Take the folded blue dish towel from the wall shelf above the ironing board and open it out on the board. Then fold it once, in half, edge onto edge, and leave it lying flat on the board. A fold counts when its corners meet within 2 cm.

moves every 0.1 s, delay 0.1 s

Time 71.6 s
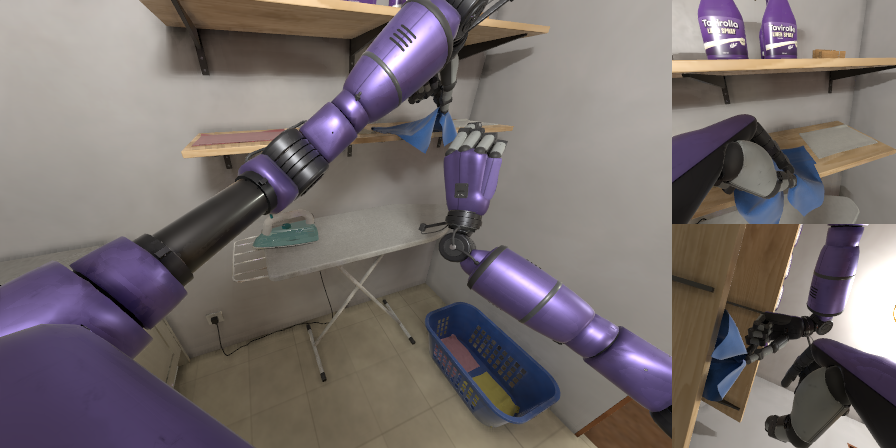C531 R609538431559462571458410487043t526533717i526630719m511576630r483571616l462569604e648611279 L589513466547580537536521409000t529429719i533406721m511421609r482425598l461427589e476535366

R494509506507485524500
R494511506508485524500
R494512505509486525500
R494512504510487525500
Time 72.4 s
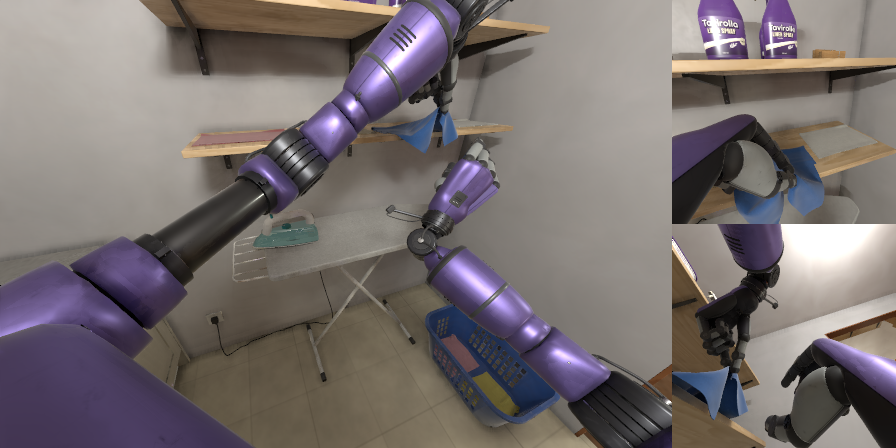C531 R604550437541478588541418461043t526533717i526630719m511576630r483571616l462569604e624622285 L589513466547580537536521409000t529429719i533406721m511421609r482425598l461427589e476536366

R493517499512490525500e470497513
R495514498510494520500e480489514
R496508499506497514500e487486513
R498504500502499507500e491491508
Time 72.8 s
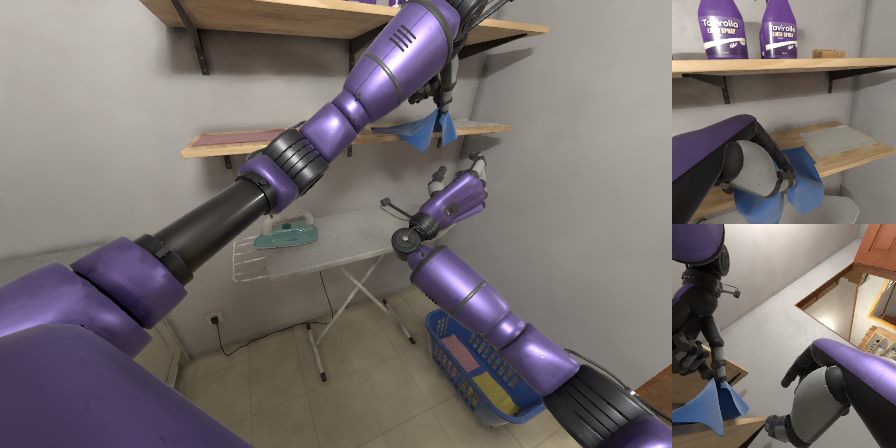C531 R601557437536474590570444456043t526533717i526630719m511576630r483571616l462569604e615622289 L589513466547580537536521409000t529429719i533406721m511421609r482425598l461427589e476536366

R499499499499500502500e494495505
hold
hold
R499499499
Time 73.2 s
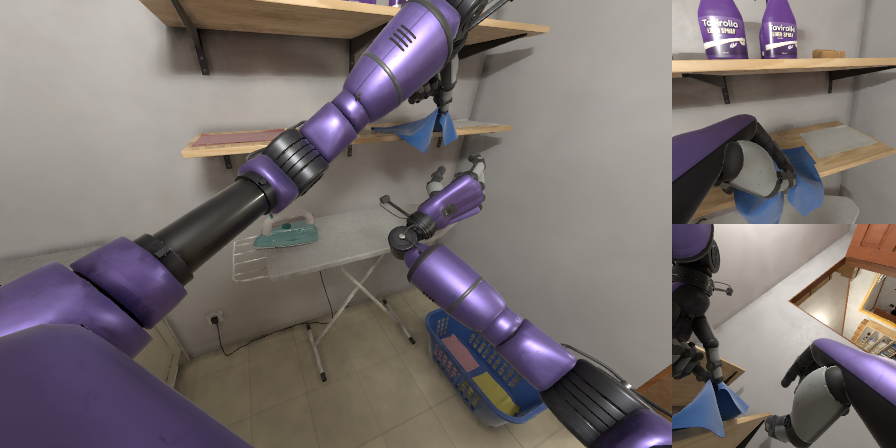C531 R601557437536475590573448456043t526533717i526630719m511576630r483571616l462569604e614620290 L589513466547580537536521409000t529429719i533406721m511421609r482425598l461427589e476536366

hold
R500500500
hold
hold
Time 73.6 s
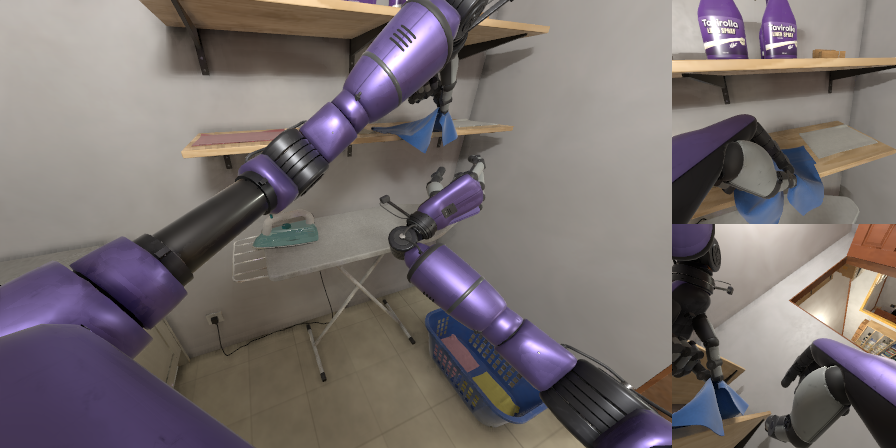C531 R601558437536476590573447457043t526533717i526630719m511576630r483571616l462569604e614621290 L589513466547580537536521409000t529429719i533406721m511421609r482425598l461427589e476536366

hold
hold
hold
hold
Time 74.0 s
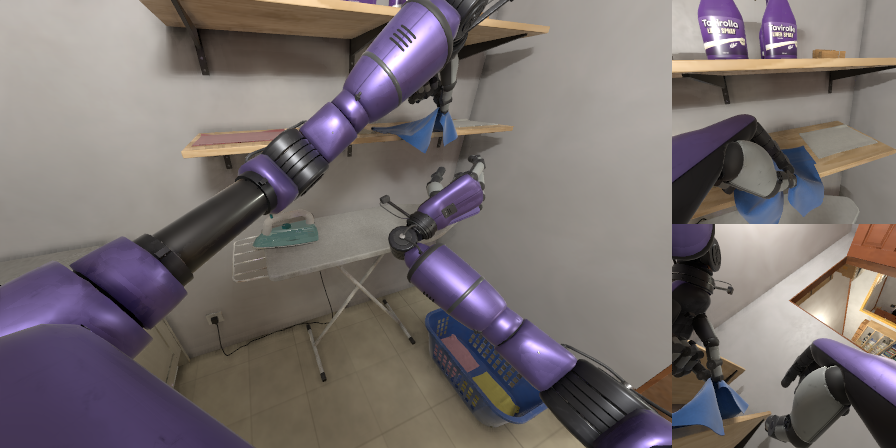C531 R601558437536476590573447457043t526533717i526630719m511576630r483571616l462569604e614621290 L589513466547580537536521409000t529429719i533406721m511421609r482425598l461427589e476536366

hold
hold
hold
hold
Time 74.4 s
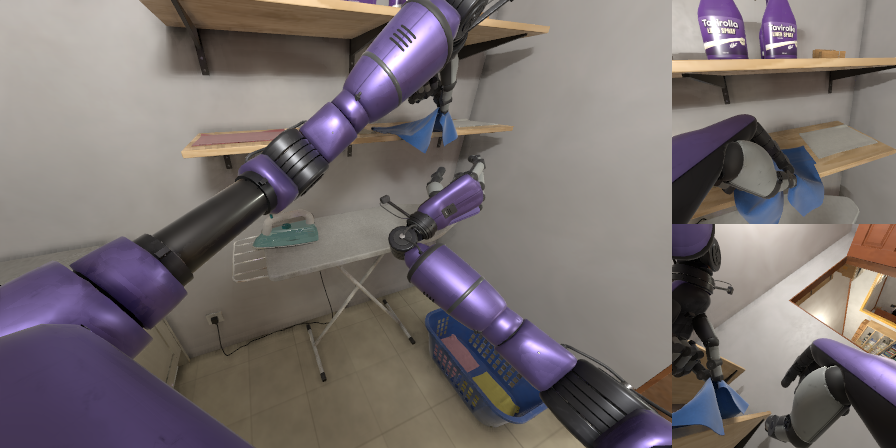C531 R601558437536476590573447457043t526533717i526630719m511576630r483571616l462569604e614621290 L589513466547580537536521409000t529429719i533406721m511421609r482425598l461427589e476536366

hold
hold
hold
hold
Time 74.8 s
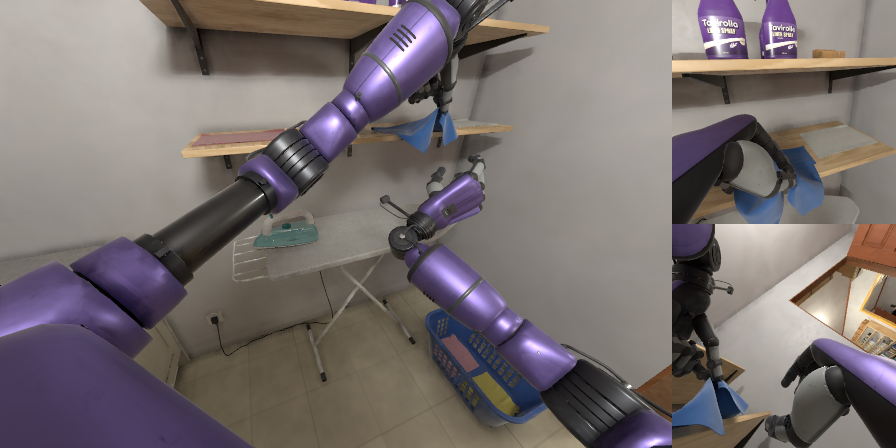C531 R601558437536476590573447457043t526533717i526630719m511576630r483571616l462569604e614621290 L589513466547580537536521409000t529429719i533406721m511421609r482425598l461427589e476536366

hold
hold
hold
hold
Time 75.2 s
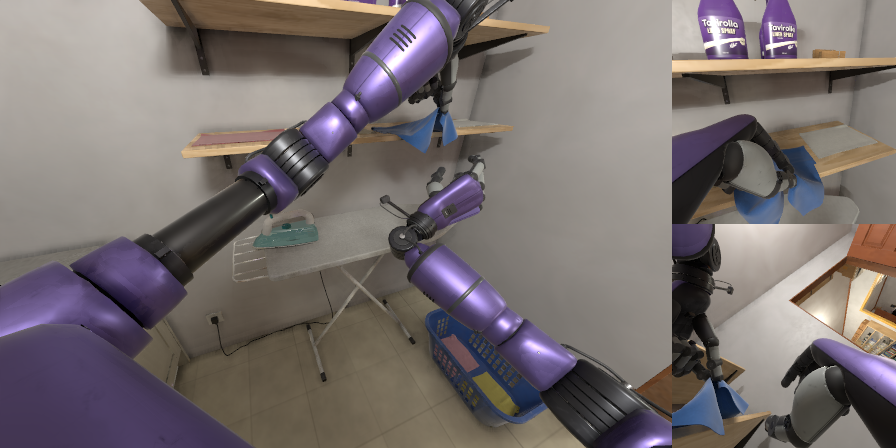C531 R601558437536476590573447457043t526533717i526630719m511576630r483571616l462569604e614621290 L589513466547580537536521409000t529429719i533406721m511421609r482425598l461427589e476536366

hold
hold
hold
hold
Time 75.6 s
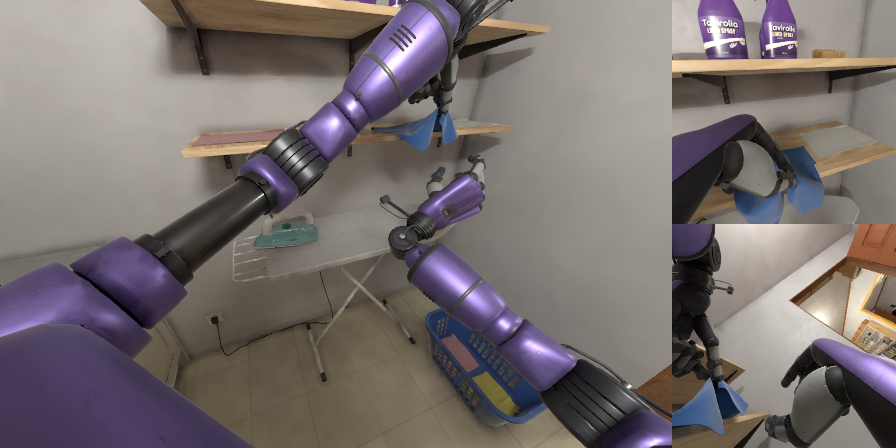C531 R601558437536476590573447457043t526533717i526630719m511576630r483571616l462569604e614621290 L589513466547580537536521409000t529429719i533406721m511421609r482425598l461427589e476536366

hold
hold
hold
hold
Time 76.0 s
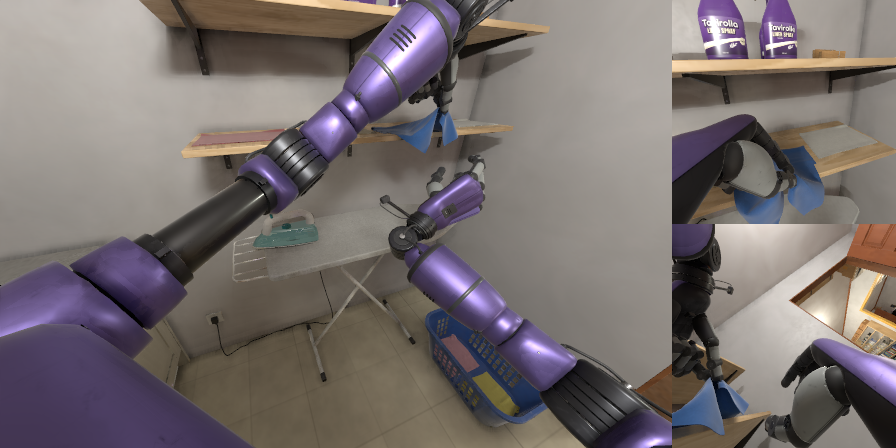C531 R601558437536476590573447457043t526533717i526630719m511576630r483571616l462569604e614621290 L589513466547580537536521409000t529429719i533406721m511421609r482425598l461427589e476536366

hold
hold
hold
hold
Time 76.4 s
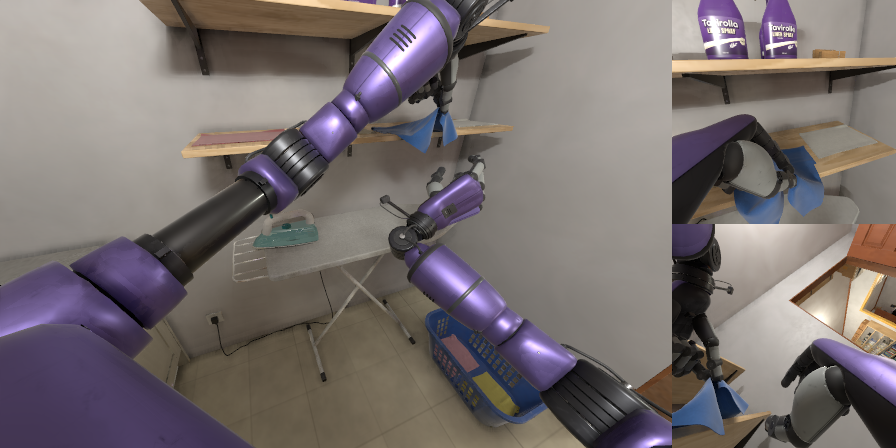C531 R601558437536476590573447457043t526533717i526630719m511576630r483571616l462569604e614621290 L589513466547580537536521409000t529429719i533406721m511421609r482425598l461427589e476536366

hold
hold
hold
hold
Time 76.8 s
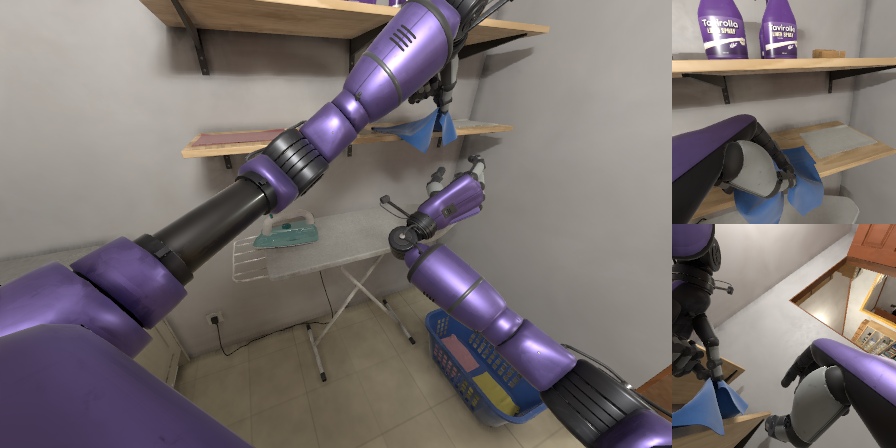C531 R601558437536476590573447457043t526533717i526630719m511576630r483571616l462569604e614621290 L589513466547580537536521409000t529429719i533406721m511421609r482425598l461427589e476536366

hold
hold
hold
hold
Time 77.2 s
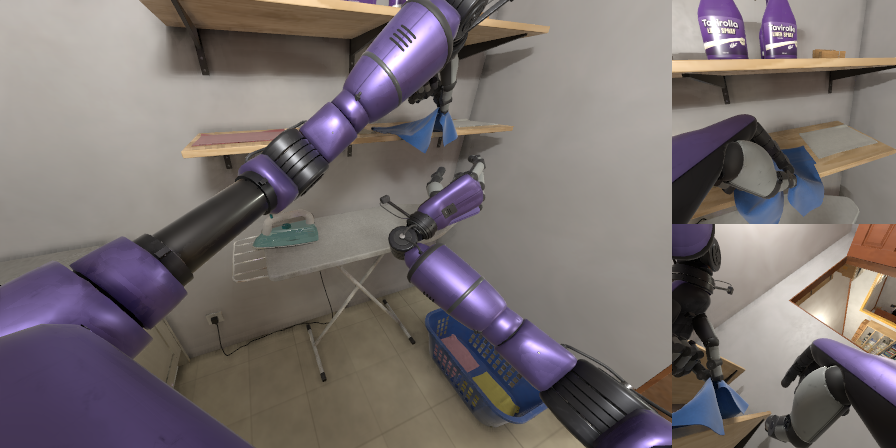C531 R601558437536476590573447457043t526533717i526630719m511576630r483571616l462569604e614621290 L589513466547580537536521409000t529429719i533406721m511421609r482425598l461427589e476536366

hold
hold
hold
hold
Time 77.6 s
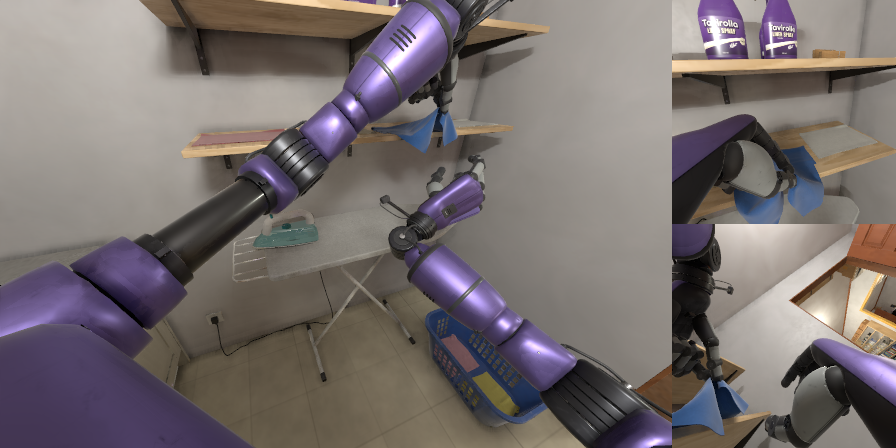C531 R601558437536476590573447457043t526533717i526630719m511576630r483571616l462569604e614621290 L589513466547580537536521409000t529429719i533406721m511421609r482425598l461427589e476536366

hold
hold
hold
hold
